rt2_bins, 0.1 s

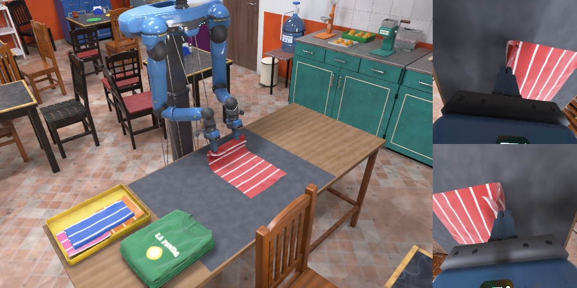R 389 -108 900, 21 0 -98, -98 1 -21, 2. L 389 69 901, 21 0 -98, 98 -1 21, 2. Base. Camera 1590 -1090 1981, -64 53 -56, 66 75 -3

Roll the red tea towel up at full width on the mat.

0 128 127 128 126 137 128 252 127 128 128 127 138 128 255 128 128 128
